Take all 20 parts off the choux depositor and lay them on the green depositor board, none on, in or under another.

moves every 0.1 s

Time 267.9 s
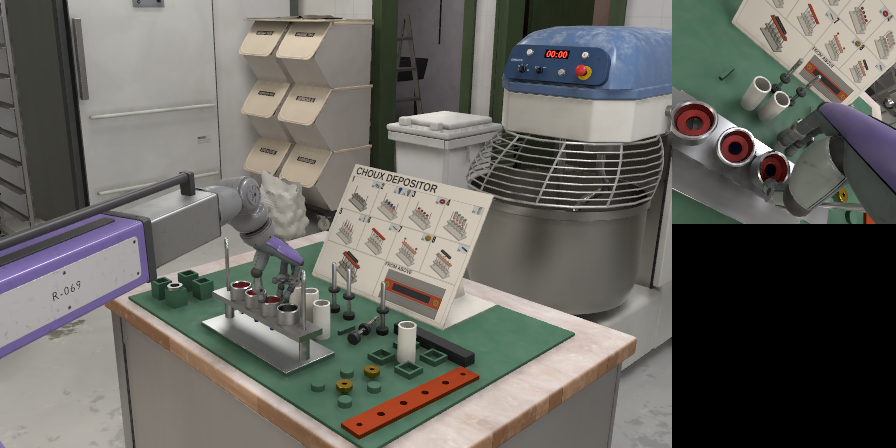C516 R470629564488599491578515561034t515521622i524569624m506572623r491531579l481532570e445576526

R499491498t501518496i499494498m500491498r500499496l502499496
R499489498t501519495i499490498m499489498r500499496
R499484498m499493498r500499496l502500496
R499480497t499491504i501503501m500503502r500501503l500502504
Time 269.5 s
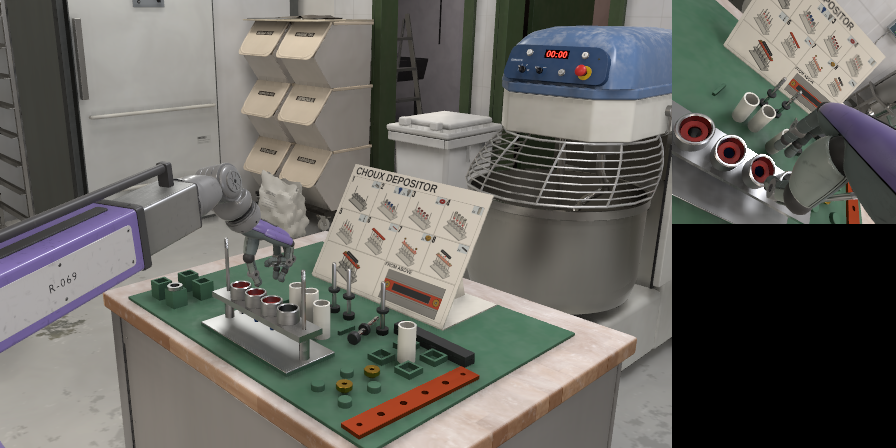C516 R468619562501600501579498562036t515522622i524573623m506573623r491531578l482532571e436571519

R492506491513500483500t500489500i500511500m500511500
R492506492513500484500t500489500i500511500m500511500
R493505493512500486500t500488500i500511500m500511500
R495503495508499490500t500490500i500509499m500509500
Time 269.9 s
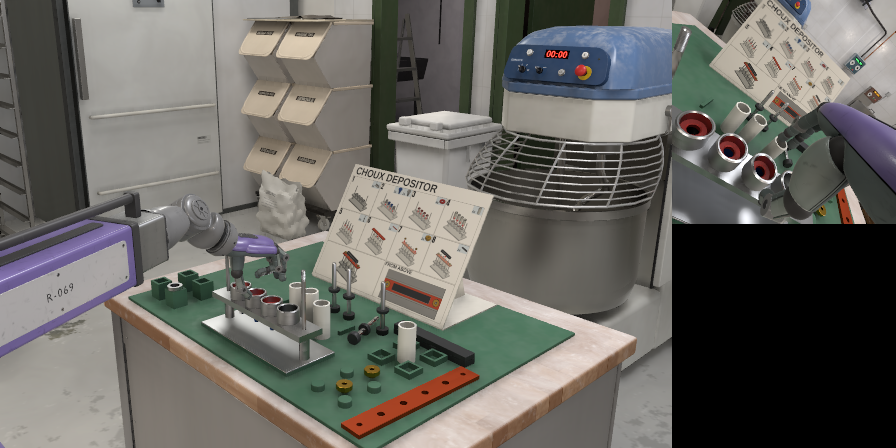C516 R465622560523596518575471559064t515508622i524588623m506587623r491531578l482532571e425581509

R498502497504499495500
hold
hold
hold
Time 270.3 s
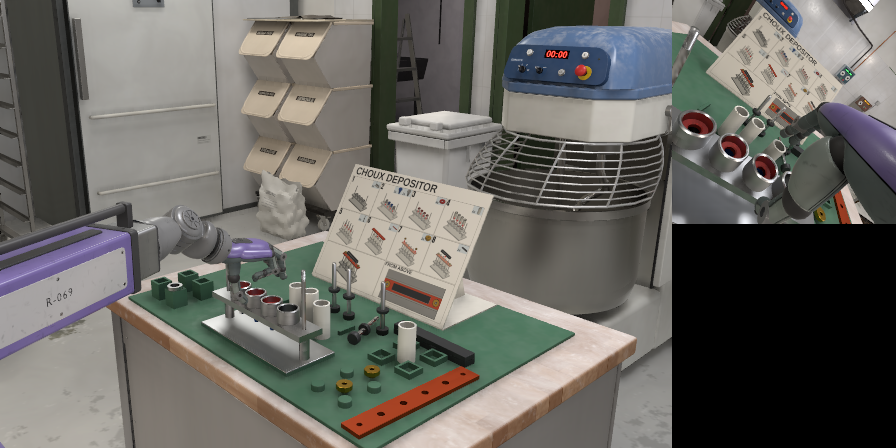C516 R465622560527594521573466559075t515502622i524593622m506593623r491531578l482532571e424584507

R500502498504501496500
R500506497508501491500
R498510497511500487500
R498511497512500485500
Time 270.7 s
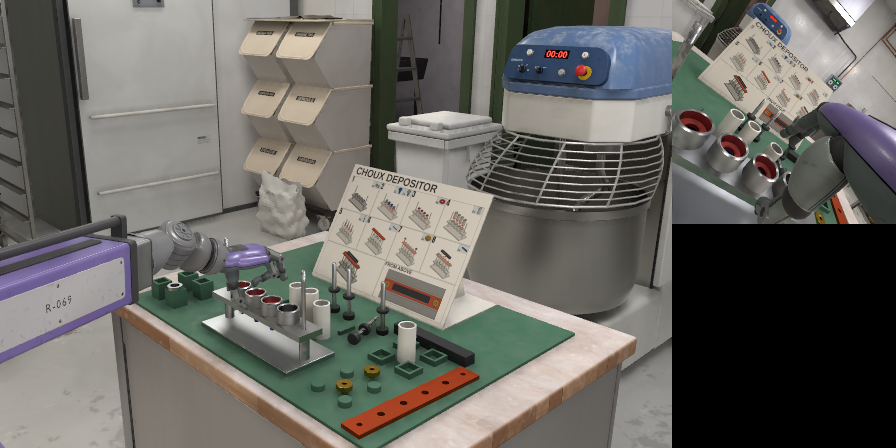C516 R465624560537589529570454555075t515502622i524593622m506593623r491531578l482532571e420590504

R498512497513500485500
R498513497513500485500
R498513497513500484500
R498512498513500484500
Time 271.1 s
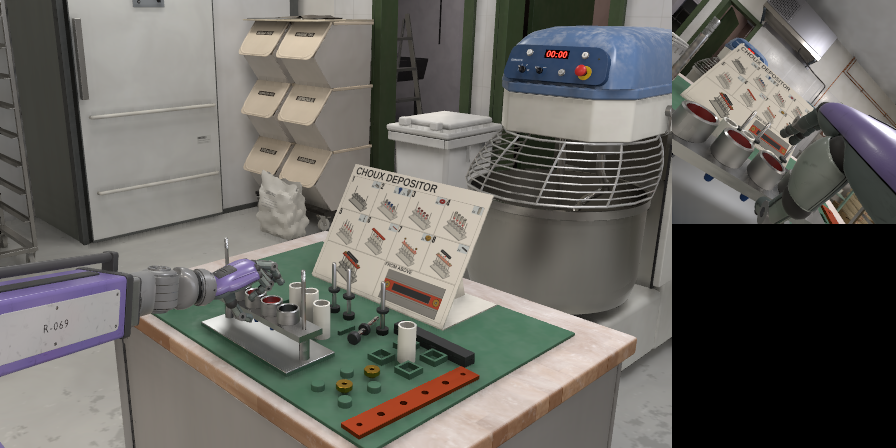C516 R465629559554573542557432545075t515502622i524593622m506593623r491531578l482532571e416605500

R499512499513500484500
R499513499514500484500
R500513499514500484500
R500513499513499484500
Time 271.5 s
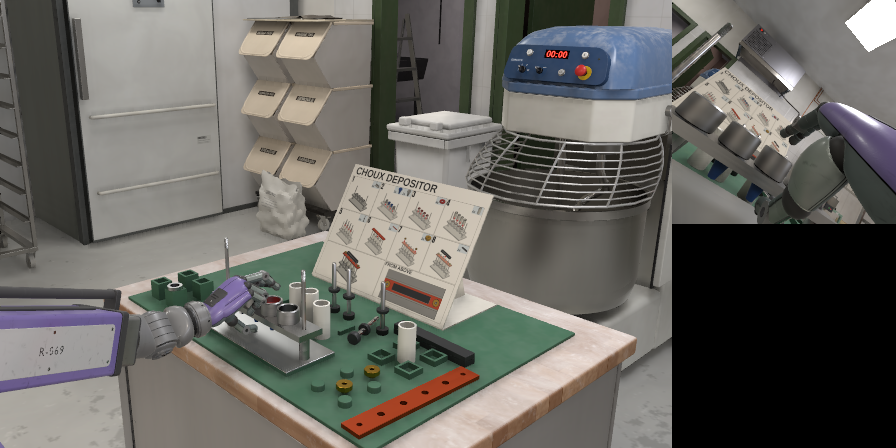C516 R465633560566554552542416533075t515502622i524593622m506593623r491531578l482532571e414622500

R501512499513500484500
R501512499513500484500
R501511500512500486500
R503509501510500488500
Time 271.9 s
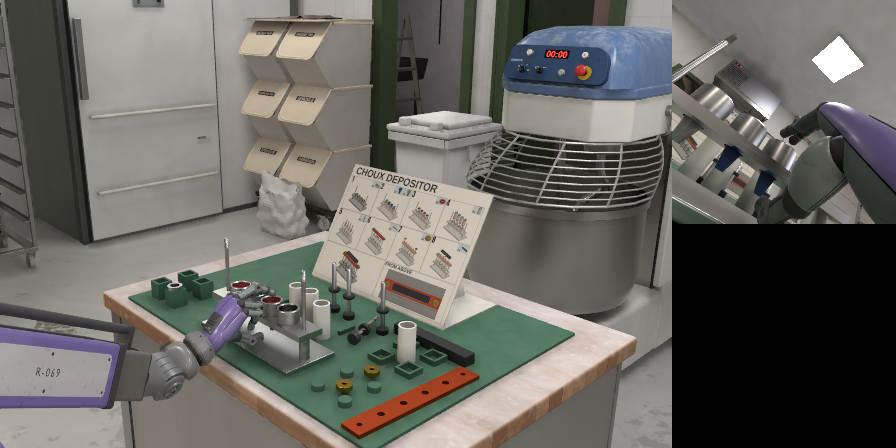C516 R465637560576526560520403516075t515502622i524593622m506593623r491531578l482532571e416638502

R506505503506500493500
R508501505t500501500i500498500m500498500
R509499506t500501500i500499500m500499500l501501500
R509499506501500500500t500507500i500496501m500495500r500499497l501500498
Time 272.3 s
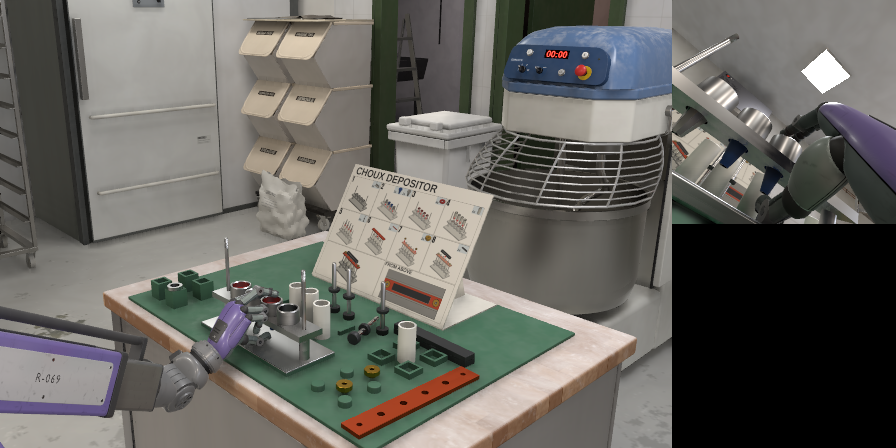C516 R467639562577518561514402511072t515504622i524591622m506592623r491531578l482532571e419644505

R505498502502500498500t501512500i500493501m500493500r500499496l502499496
R500497499504500495500t501513500i500493501m500492500r500499496
R498496496505500494500i500494501m500494500r500499496l502499496
R498496496505500494500t500507499i500495500m500495499r500499496l501499496
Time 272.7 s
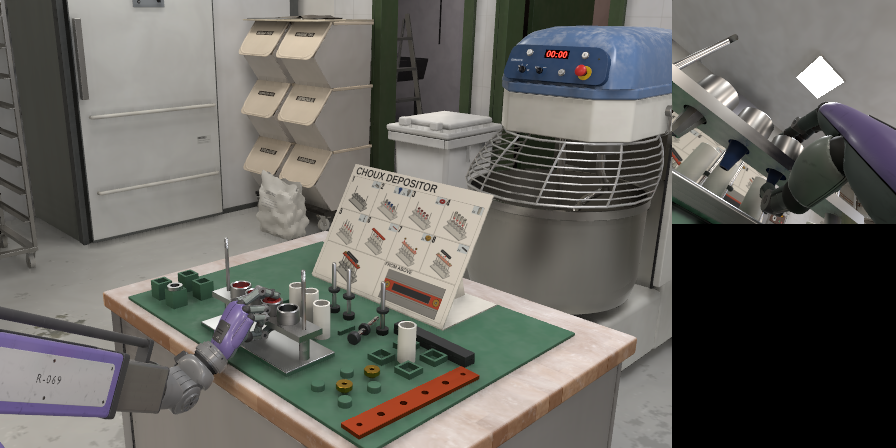C516 R468638563578511562509401507052t516517622i524584623m506583623r492530575l483531566e421646507

R498496497504500495500t499491500i500503500m500499500r500501503l499502505
R498497498503500496500t499492500i500505499
R499497498502500498500t500499500i500502500m500497500r500501503l499502505
R500496498t500509499i500497500m500494499r500499497l501500498
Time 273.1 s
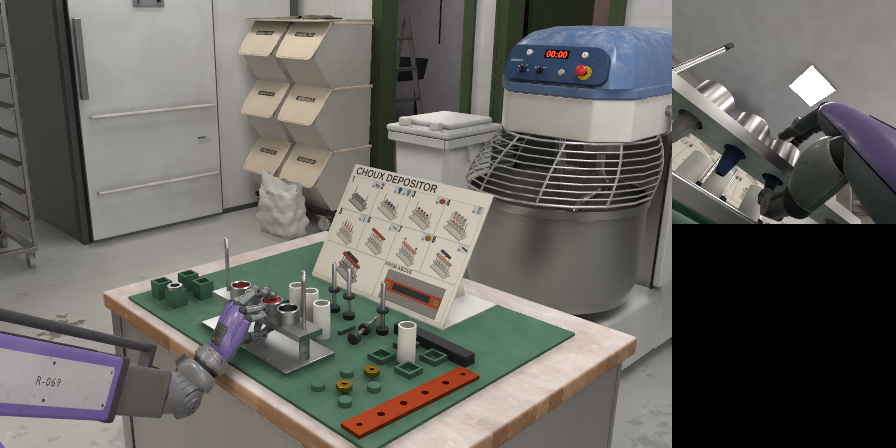C516 R467637562578505562503400503059t515510622i524587623m506582623r492531577l482532570e421648508

R501494498t501513498i500494500m500493499r500499496l502499496
R501493499i500495500m500495499r500499496
R501493499i500496500m500494499r500499496l502499496
R501494499t499507499r500499496l501499496
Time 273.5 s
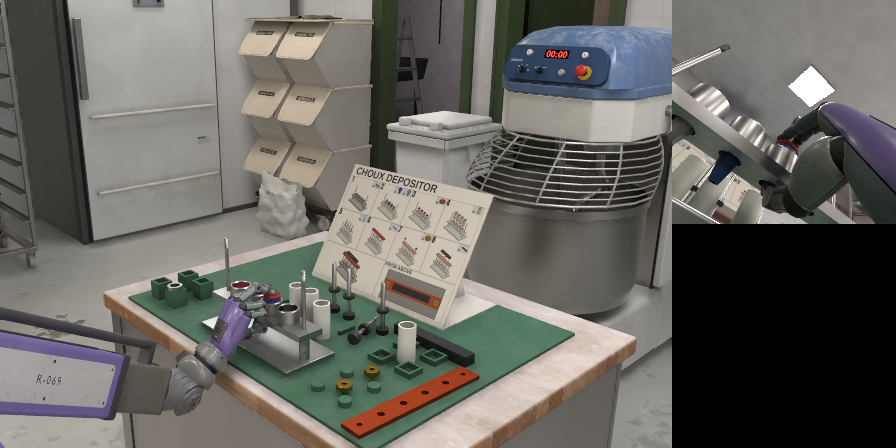C516 R467634562578504562503400503048t516518621i524582623m507578622r492530573l483531565e422646507

R502495500t499508499i500496500m499493499r500499496l501499496
R502495500t499510499r500499496l501499496
R502495501t500511499m499496500r500499496l501500497
R503496501t500512498r500499496
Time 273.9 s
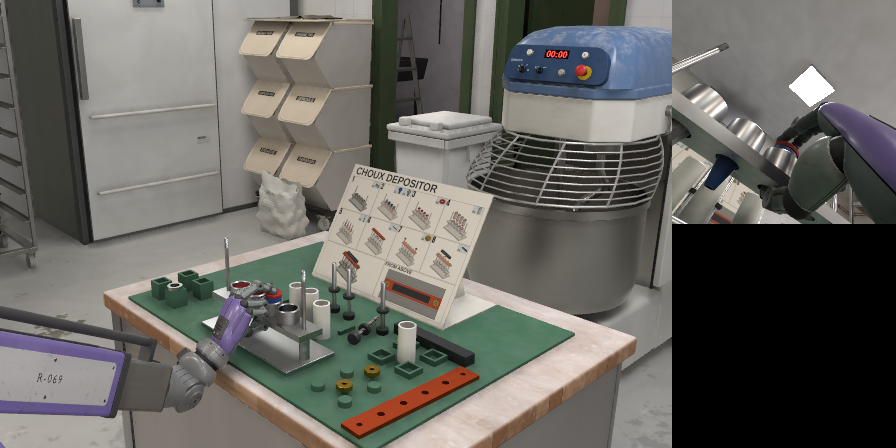C516 R468633562578504562503400503047t516515622i524580623m506576622r492529569l484530560e422645508

R503497501t500512498m500497500r500499496l500501499
R503498501499500501500t499501500m500504500r499502507l499502509
R503498501498500503500m501505500r499502507
R503499501497500504500m500505500r499502506
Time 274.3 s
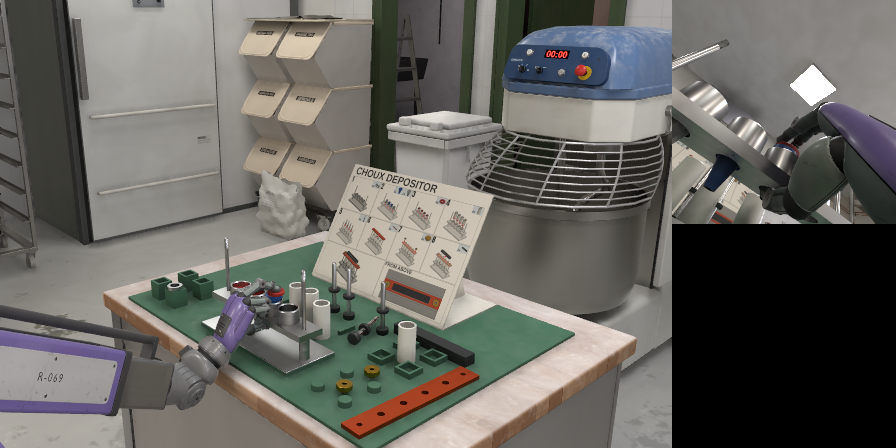C516 R469633563578506562505400504050t515514622i524580623m506579623r492530574l483531565e423644508

R502500500497500505500i500498499m500502500r500501503
R501501500497500504500t500501500i500501499m500501500r500501503l500501502
R500502499497500503500l500501502
R500503499t500499500i500502500m500501500l500501502
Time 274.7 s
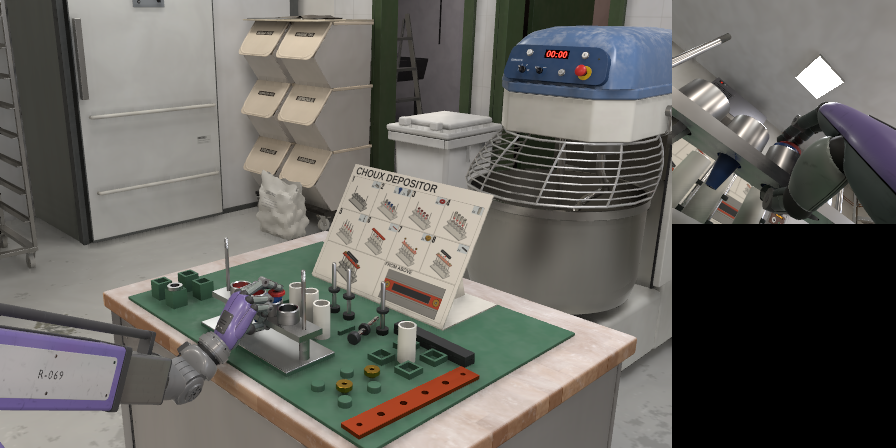C516 R470634564578513562510401508051t515515622i524581622m506581623r491531578l482532568e422642508

R500503499t500498500i500503500m500502500l500500502
R501503499i500501500m500501500
R502502499t500496500i500503500m500503500
R502501500l500500501
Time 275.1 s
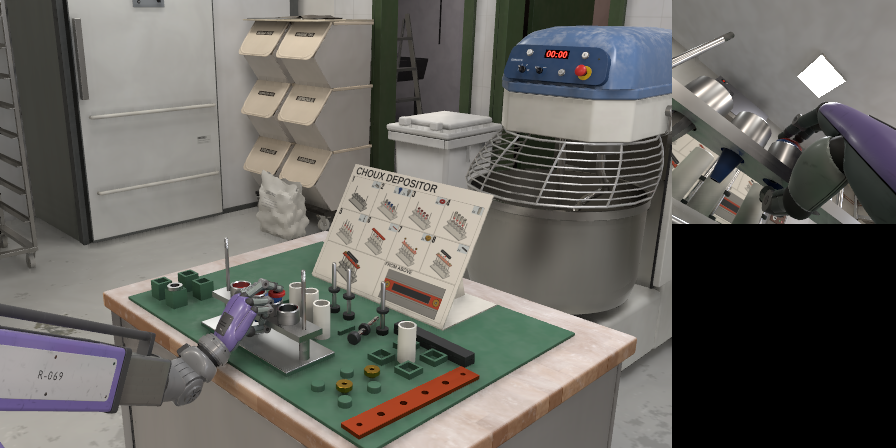C516 R470635564578513562510401508058t515512622i524585622m506584623r491531578l482532570e422643508

Ri500501501m500502500
R502499500500500501500i500499501
R502498500499500502500
R501497499m500499500
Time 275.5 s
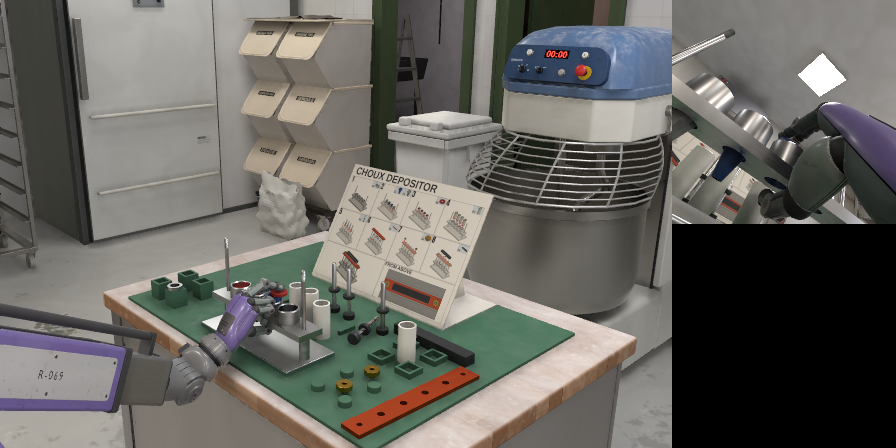C516 R470635564577515562512401509062t515510622i524587623m507586623r491531578l482532570e422642508

R500496499498500502500i499498500
R500495499498500502500t500497500i499501500m500502500
R499495498498500503500t500493500i500506499m500506500
R497496496497500504500t500493500i501507499m500507500
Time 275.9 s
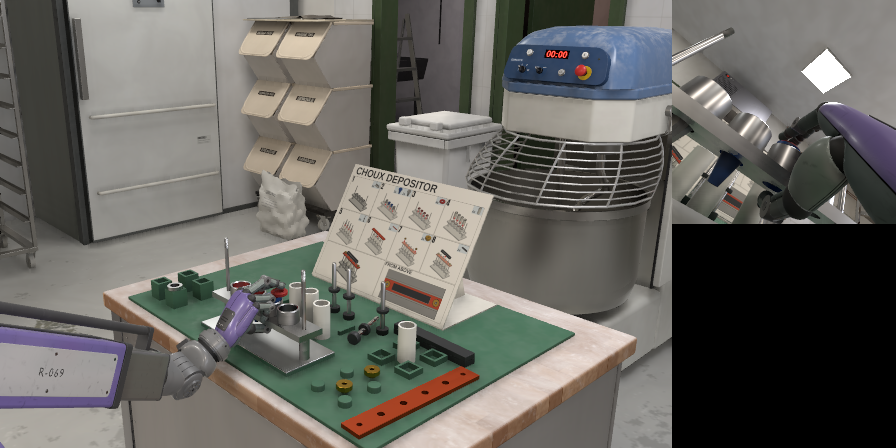C516 R470634564577519561515402512066t514507622i523588623m507588623r491531578l482532570e422639507

R494496493493500508500
R492495491490500513500
R490495489488500515500i500501500
R490494490487500516500
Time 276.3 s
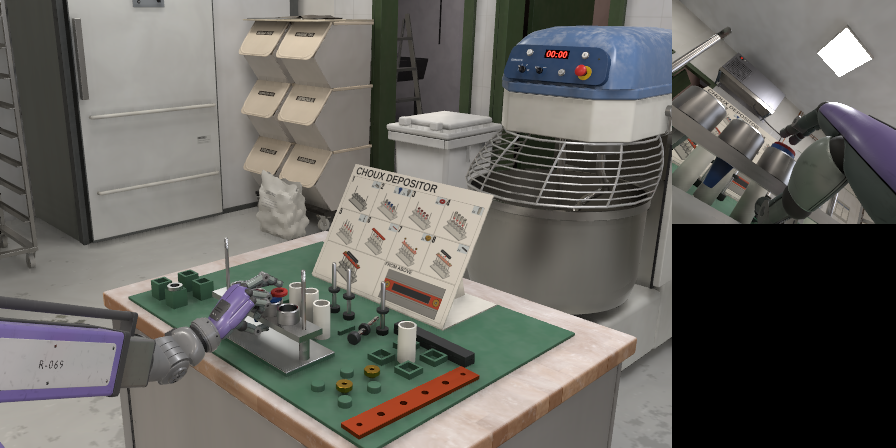C516 R467633562573537558529407523075t514502622i524593622m507593623r491531579l482532570e417629502

R493493493487500516500
R497490496487500516500
R502489500487500516500
R504489502488500515500
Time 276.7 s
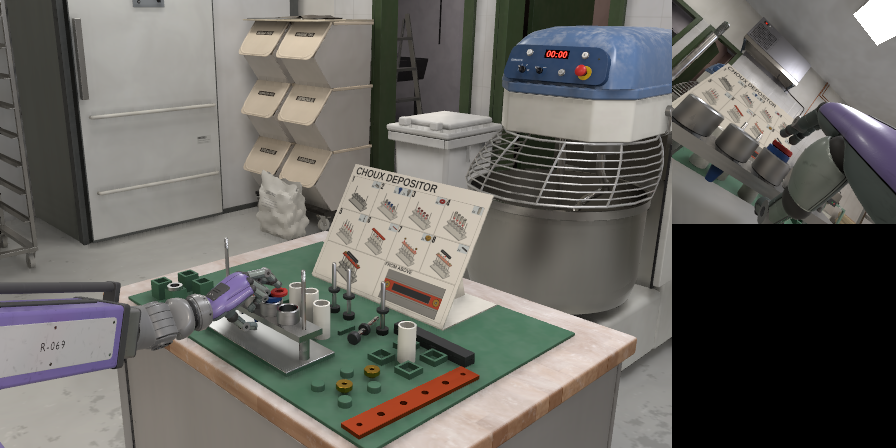C516 R465631560562561549548421538076t514502622i524593622m507593623r491531579l482532570e415614500

R503493502492500510500
hold
hold
hold
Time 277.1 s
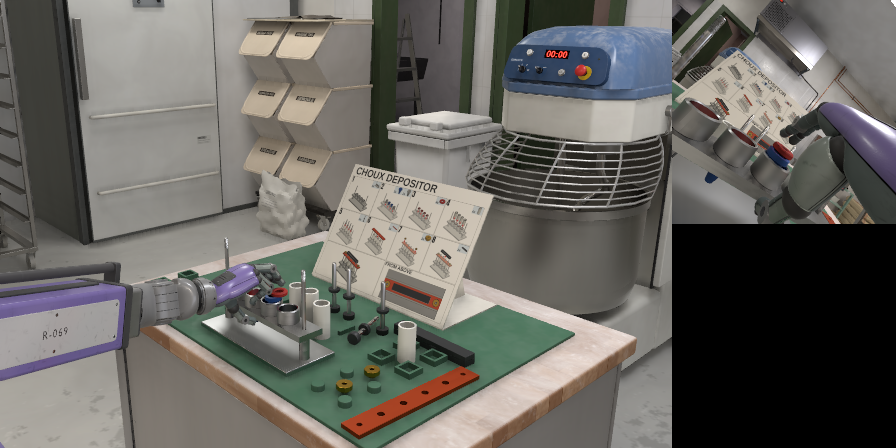C516 R465630561556570544555428543076t514502622i524593622m507593623r491531579l482532570e416608501

R503495499495500506500t501502500i500498500m500498500
R505492501491500512500t501504500r500500499
R506488503488500515500t501511500i499495501m500494500r500499497l501500498
R506489504487500516500t500502500i500495501m500497500r500500499l500500501
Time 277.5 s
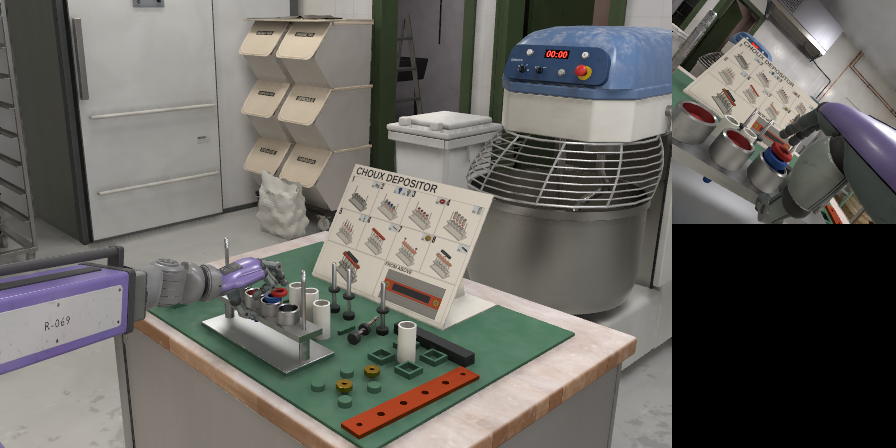C516 R467628561547580537563440550068t515507622i524590622m507590623r491531578l482532570e419600503

R506490504487500516500t500502500m500496500
R507492505487500516500i500497500m500499500l500500501
R507494505487499516500t500498500i500501500m500499500l500501501
R508496506487499516500t500501500i500498500m500496500
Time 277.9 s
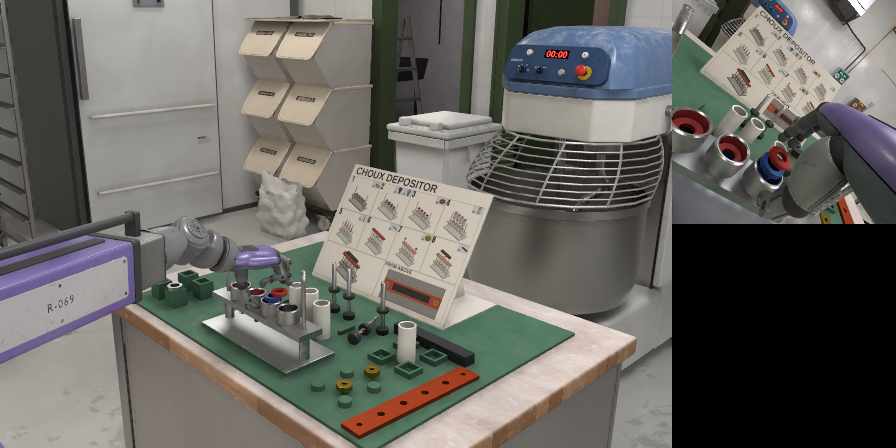C516 R469626563528594521574465558063t515508622i524586623m507587623r491531578l482532570e427587510

R508499505487500516500t500504500i500497500m500495500
R507501505487500516500i500497500m500495500
R506503504488500515500t500504500i500498500m500496500
R505505503489500514500i500497500m500496500
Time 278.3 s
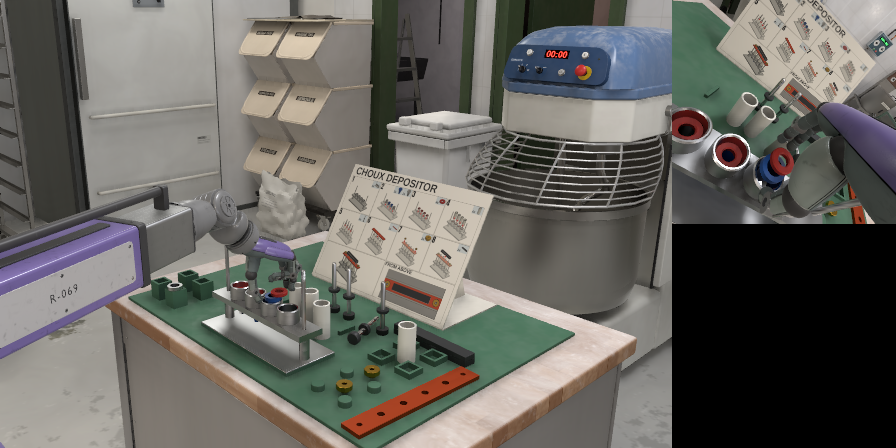C516 R471627564506600505578492562055t516512622i524583623m506581623r491531578l482533570e437579519

R503505501491500512500t499502500
R503503500493500510500t499503500m500498500
R502502500495500506500t500503500i500498500
R503501501497500504500t500503500m500498500
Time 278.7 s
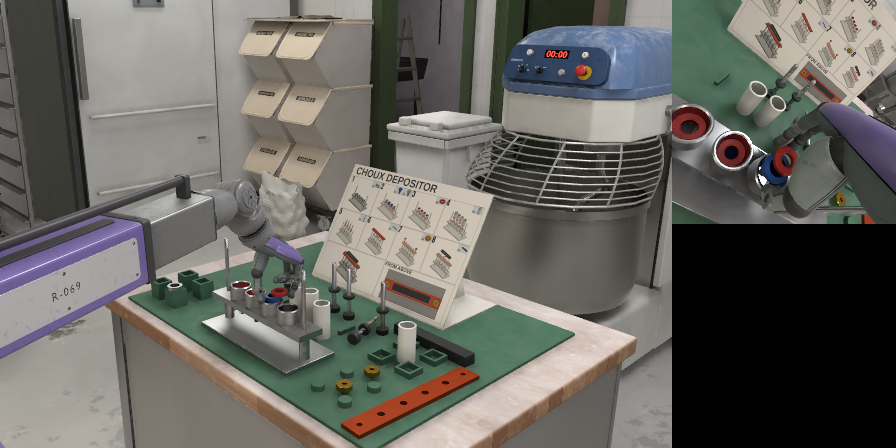C516 R471629565493600494578509562049t515515622i524580623m506578623r491531578l482533570e444577525

R502500500498500502500t500503500i500498500m500498500
R502499500499500502500t500503500i500498500m500497500
R500500499t500504500i500498500
R500500498499500501500t500499500i500497500m500497500
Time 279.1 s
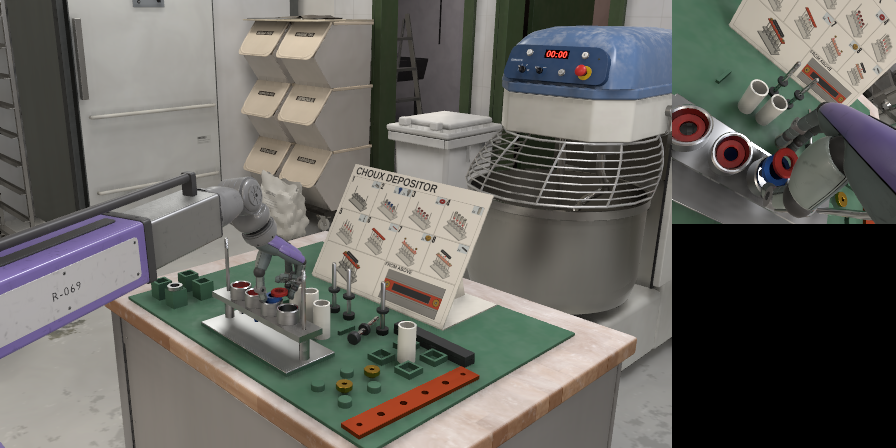C516 R472629565490599492578513562045t515516622i524578623m506575623r491531578l482533570e445576527

R499499497i500495500m500497500
R499499497t500504499l501500500
R498499497t501511498i500494499m500495499r500499496l501499497
R498499497500500501500t501512498i500494499m500494499l501499496
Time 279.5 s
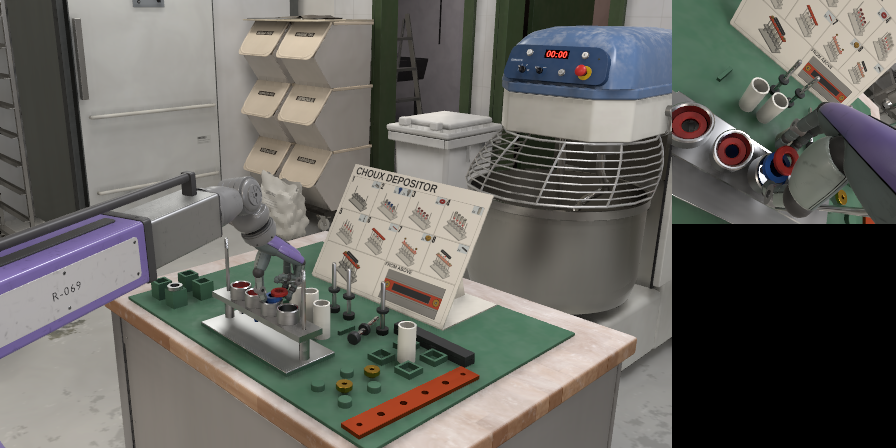C516 R471629565489599491578514561037t515520622i524572623m506572623r491531577l482532569e445576527

R498499497t501508498m500496499r500499496l501499496
R499499497t501505499i500499500r500499496l501500497
R499499498r500499496l501500498
Rt500505500i500497500m500497500
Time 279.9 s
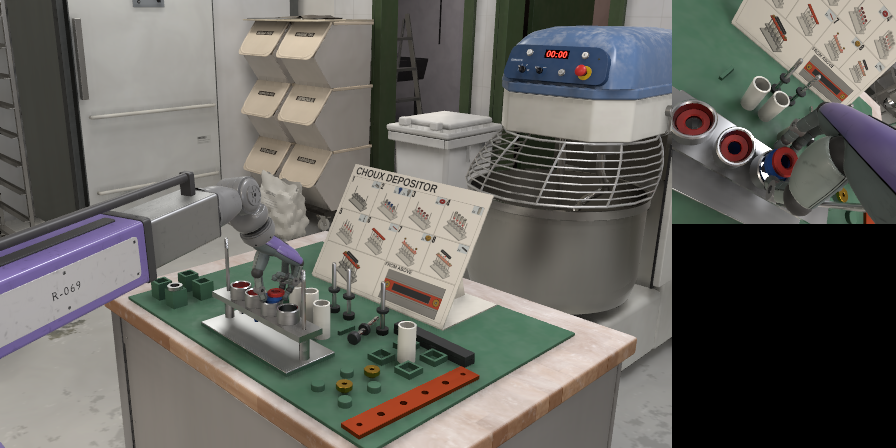C516 R470629564488599491578514561030t515524621i524569623m506569622r492530573l483531565e445576526

Rt500506499i499496499m500496499r500500497l501500499
R500499498t501508499i499495500m500495499r500500497l501500499
R500497498t501510498i499494499m500494498r500500496l501500498
R500494498t501511497m500493498l501500498
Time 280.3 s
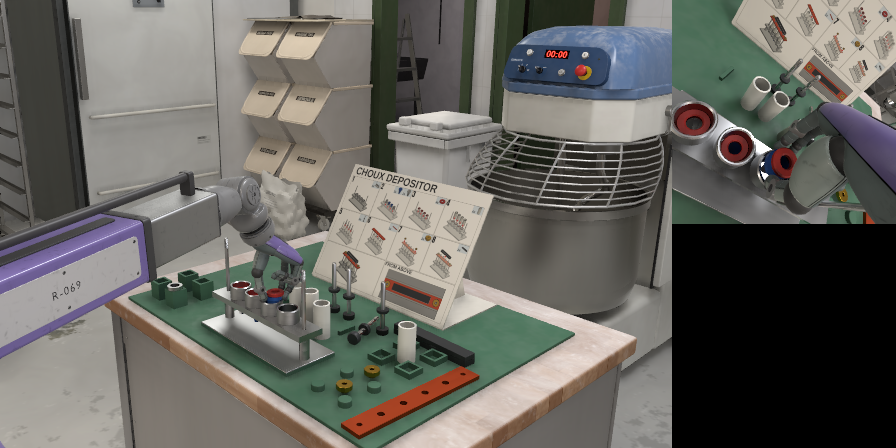C516 R470629564488599491578514561028t515525621i523569623m506568622r492530571l483531563e445576526

R499491498t501512497i499491498m499492498r500500496l501500498
R499488498t501514497m499492498r500500496l501500498
R499483498t501515496m500492498r500500496
R499480498t501517495i499491498m500491497r500500496l501500498
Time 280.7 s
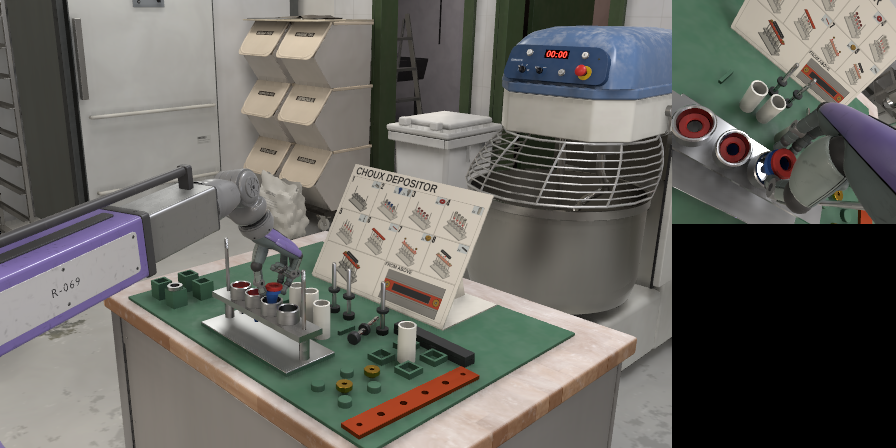C516 R470624564489599491578514561027t515525622i523567623m506567622r492529567l483531559e444572526

R499480497
R499483497
R499489498
R500495498
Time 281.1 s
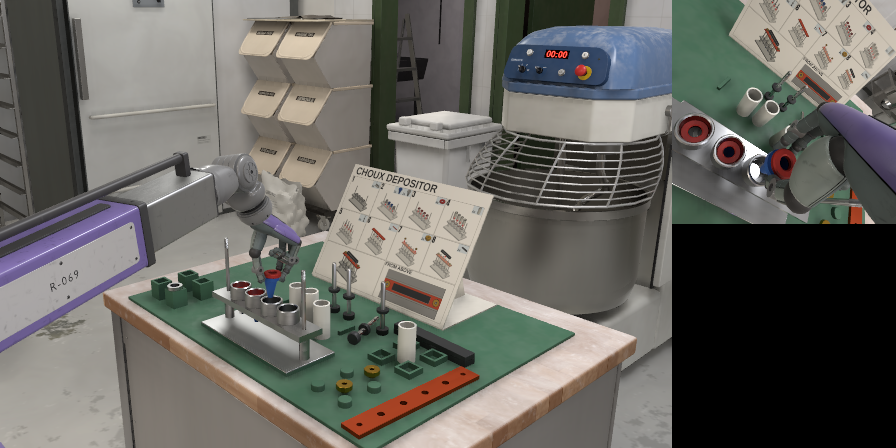C516 R469618563489599491578514561026t515526621i523567623m506567623r493529565l483531558e444567525

hold
hold
hold
R491498500500499500500
R481497502501499499500
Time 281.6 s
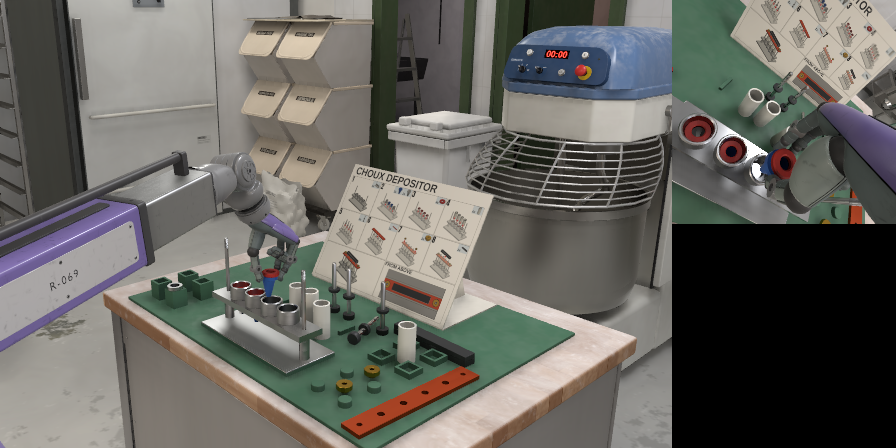C516 R467618564489599491577514562026t515526621i523567623m506567623r493529565l483531558e443567526

R466495504502498498500
R456494506502497497500
R448494510503496497500
R446495516503495497500
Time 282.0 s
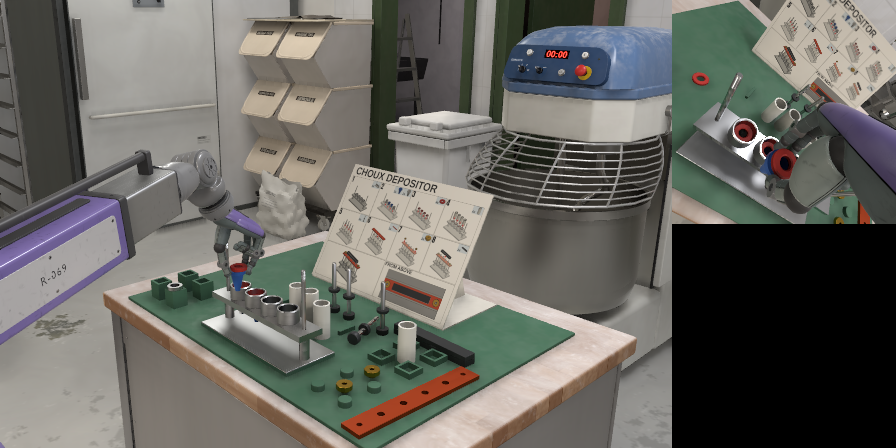C516 R450616568493600494575509565026t515526621i523567623m506567623r493529565l483531558e429566526

R448498525502493498500
R453500533501492499500
R457501538501492500500
R459502540501491500500
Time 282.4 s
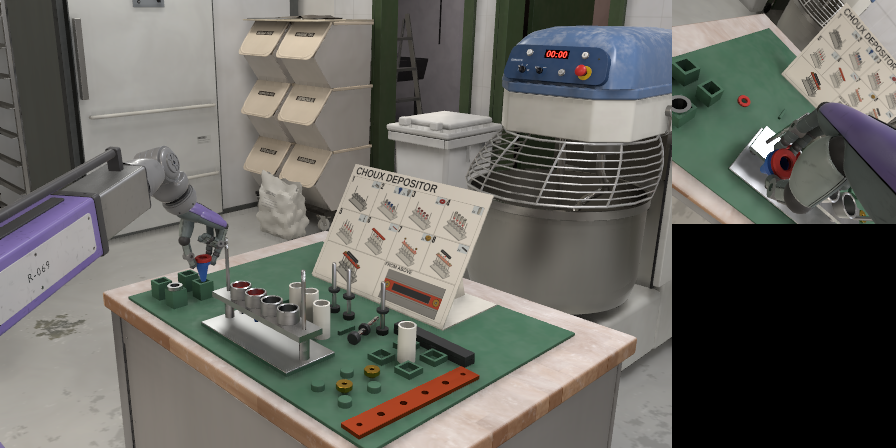C516 R431616582496600495568507573026t515526621i523567623m506567623r493529565l483531558e413567535

R461504541501490500500
R463506542501489500500
R464509544500488501500
R466511545500487501500
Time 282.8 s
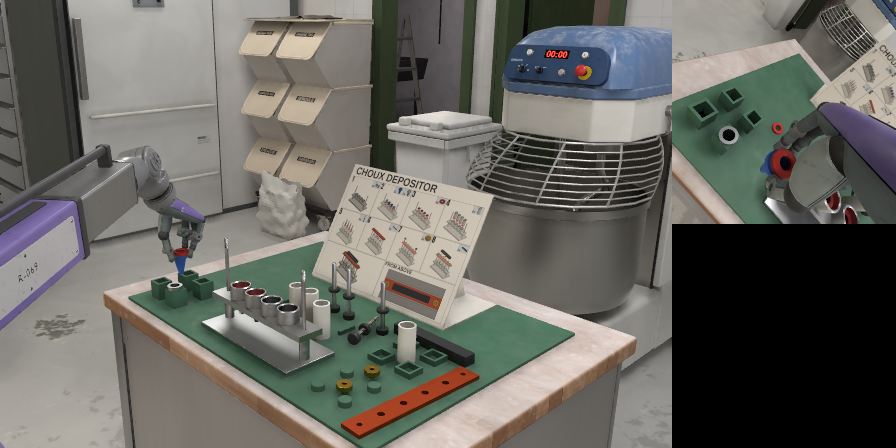C516 R417620599497600494556507582026t515526621i523567623m506567623r493529565l483531558e403569550

R468511547500486502500
R469511546500486501500
R470512545500486501500
R472512541500487501500
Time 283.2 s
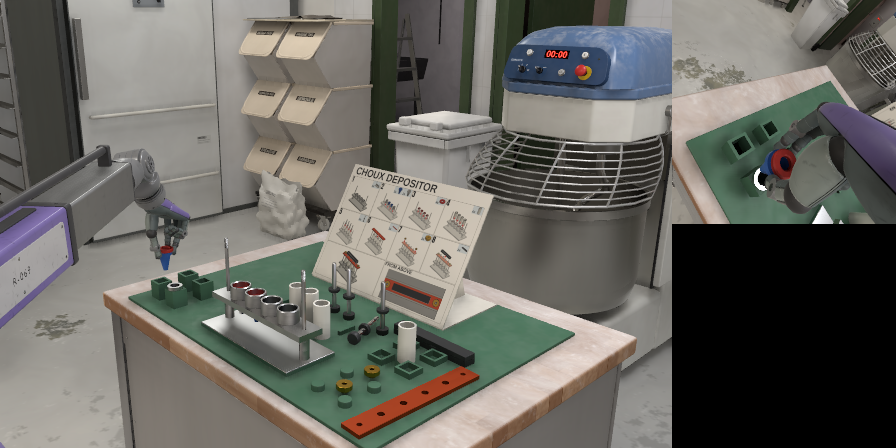C516 R405625618497600492539509591026t515526621i523567623m506567623r493529565l483531558e397573567

R479515532500490501500
R485519521500493501500
R492525510
R497527503
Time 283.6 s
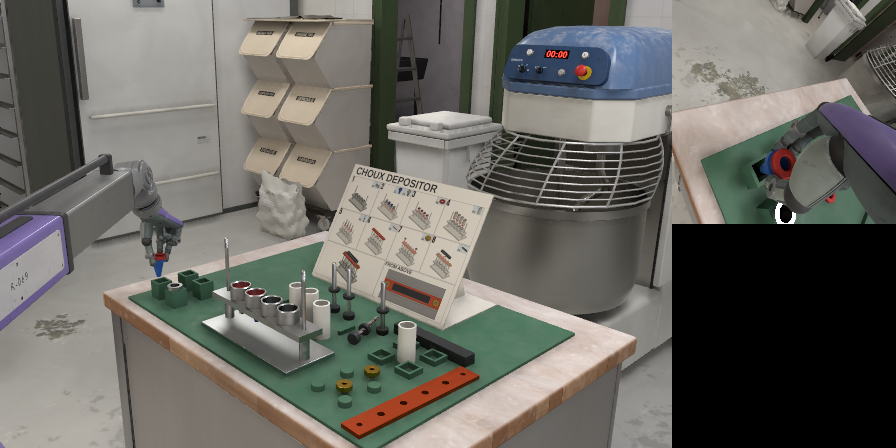C516 R399633626497600491532510594026t515526621i523567623m506567623r493529565l483531558e394579577

R500524500
R501519499
R501514499
R501511499
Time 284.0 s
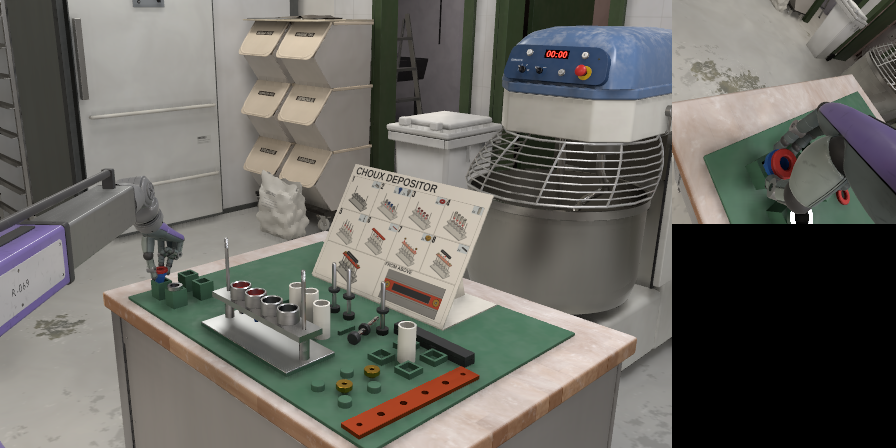C516 R399641626497600491532509594026t515526621i523567623m506567623r493529565l483531558e394587577

R500507498
hold
hold
Rt502512497i499493499m500492498l500500499
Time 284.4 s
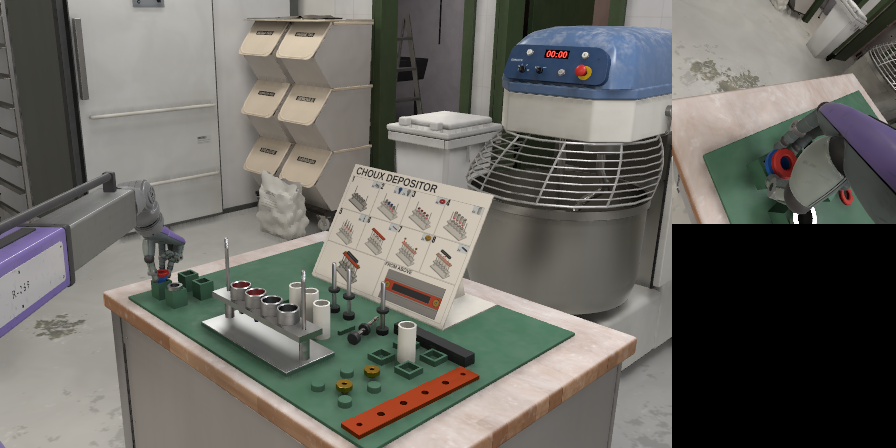C516 R400642626497600492532509594026t514526621i523568623m506567623r493529565l483531558e394588577

Rt501504499i500497500m500497499l500500499
Rt500499500i500500499m500501500r500500501l500500501
Ri500500499r500500501l500500501
Rt500499500i500501500
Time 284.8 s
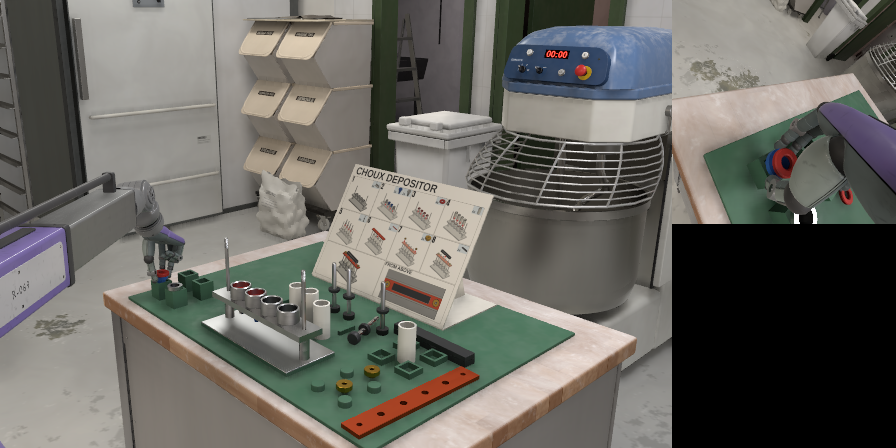C516 R400642626497600492532509594030t514525621i524570622m506569623r493529565l482531558e394588577

Rt500499500m500500499
Rt500497500i500503500m500502499
Rt500497500i500504500m500503500
hold
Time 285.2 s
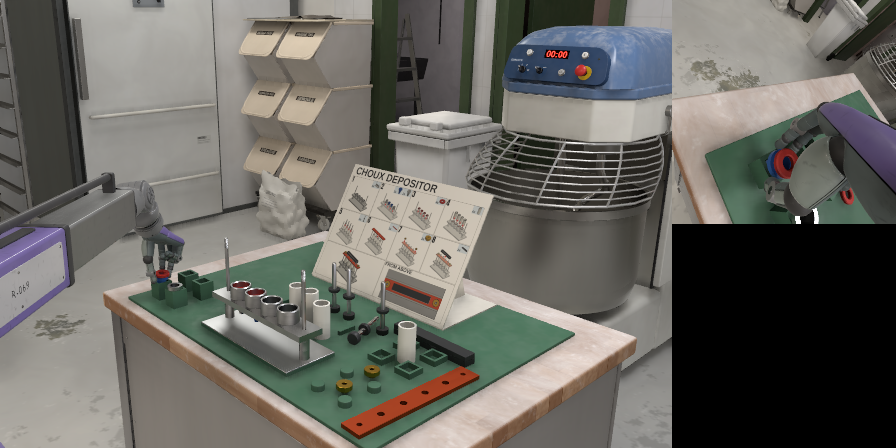C516 R399643626497600491532509594035t514522621i524573623m506572623r493529565l482531558e394589577

Ri500501500
Rt500499500
Rm500501500r500500502l500500502
R500498499501500500500r499501505l500500508
R500496498505500499500i500501500m500501500r499501506l500500505
R501495497508500497500m500501500r499501506l500501508
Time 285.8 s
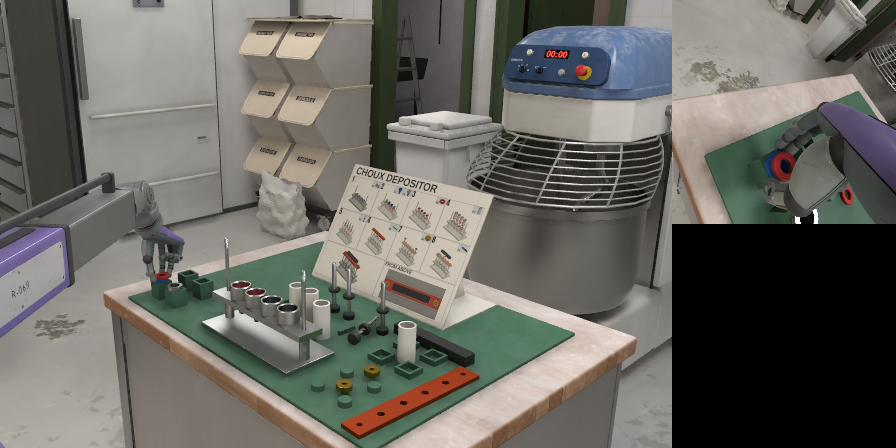C516 R399642626497600494532507595037t514521621i524573623m506574623r492530570l482531563e394589576

R501496496507500498500t501499501l500501506
Rr500501503l500501506
Rr500501503
Rt500502500m500498500r500500503
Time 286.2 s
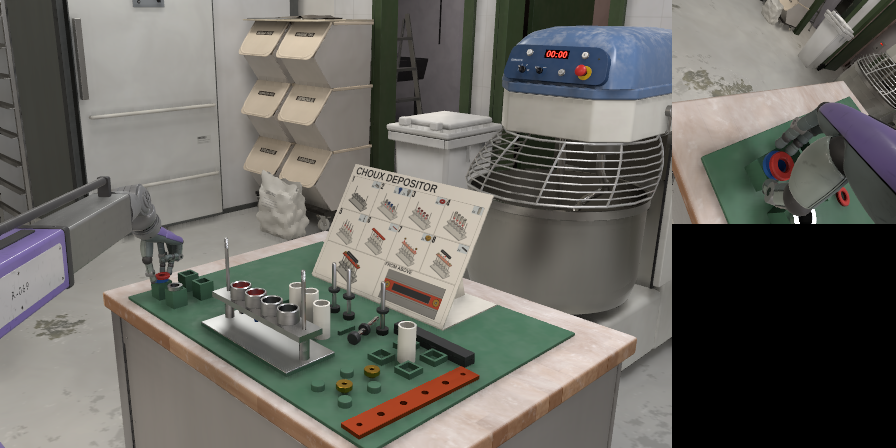C516 R400641626499600500532501595039t515520622i524574623m506574623r492531576l482532569e393589573

Rt500506500i500496500m500495500
hold
Rt500505500m500495500
Rt500504500i500497500m500498500
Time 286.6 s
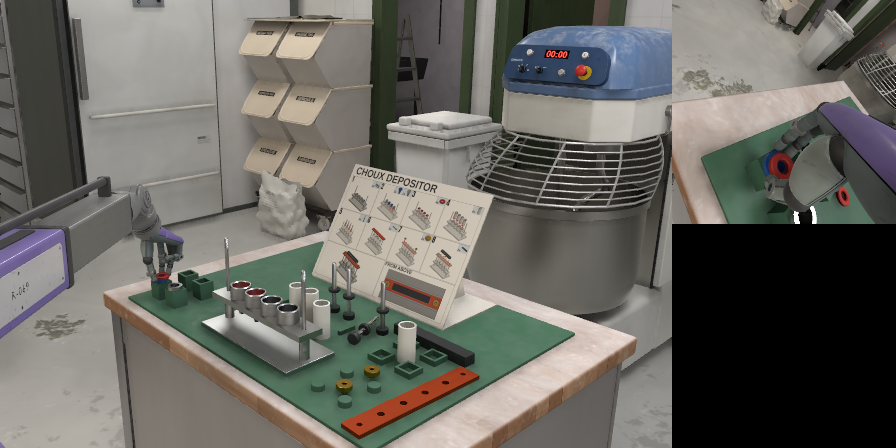C516 R400641626499600500532501595030t515525622i524570623m506570623r492531578l482532570e393589573

Rt500499500m501500500
Ri500497500
Rt500504499i500501500m500497499
Rt500509498i500499500m499495499r500500498l501500499
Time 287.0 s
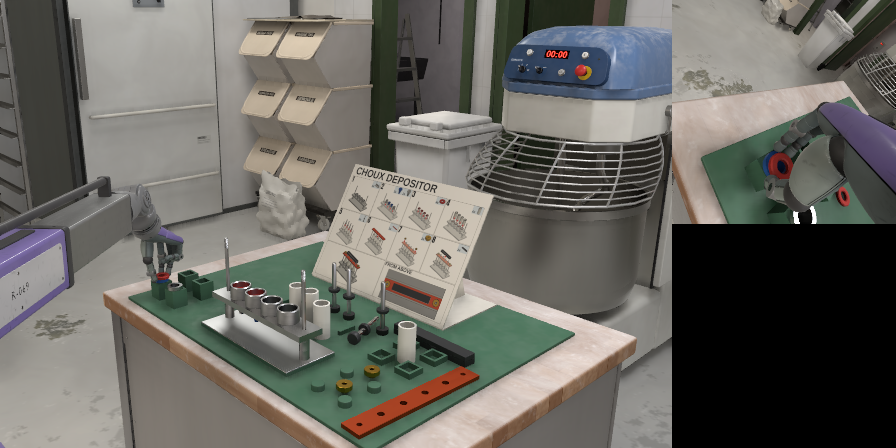C516 R400641626499600500532501595029t515526622i524569623m507570623r492531578l482532570e393589573

Rt501512497i499497499m499493498r500499496l502499496
Rr500499496
Rm500492498r500499496l502500496
Rt500509498i500498500r500499496l502500496
